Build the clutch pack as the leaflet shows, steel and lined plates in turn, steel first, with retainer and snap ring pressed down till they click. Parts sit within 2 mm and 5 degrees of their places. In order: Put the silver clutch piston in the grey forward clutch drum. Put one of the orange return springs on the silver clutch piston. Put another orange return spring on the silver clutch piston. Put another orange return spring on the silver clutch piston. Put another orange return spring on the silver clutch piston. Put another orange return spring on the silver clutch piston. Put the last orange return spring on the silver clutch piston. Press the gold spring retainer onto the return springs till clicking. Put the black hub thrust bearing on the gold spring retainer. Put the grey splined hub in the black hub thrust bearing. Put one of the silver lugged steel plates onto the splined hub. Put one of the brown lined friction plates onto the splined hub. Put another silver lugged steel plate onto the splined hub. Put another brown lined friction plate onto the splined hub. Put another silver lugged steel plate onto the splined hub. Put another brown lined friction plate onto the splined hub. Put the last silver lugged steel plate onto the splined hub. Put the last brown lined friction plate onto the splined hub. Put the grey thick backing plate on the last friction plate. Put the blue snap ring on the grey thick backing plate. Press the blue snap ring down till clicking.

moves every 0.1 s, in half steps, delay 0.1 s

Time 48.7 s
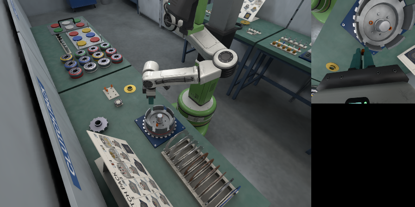C549 R499681408499600500501500400011e578599394

R584510436500490500500
R568526448500492500500
R548542465
R524556480498498500500
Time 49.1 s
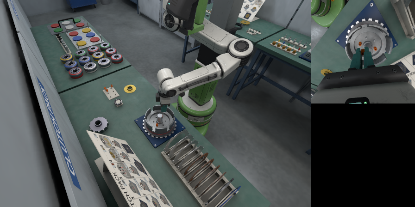C549 R516683395500600501508501400011e593595404

R509562494
R502552500
R500538500
R500520500
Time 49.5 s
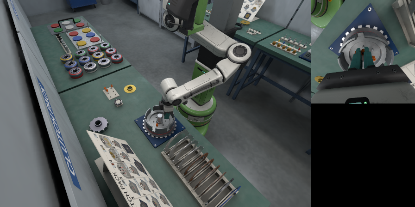C549 R519695392500600500509500400011e594602407

hold
hold
hold
R500502500
R498506500e492498493
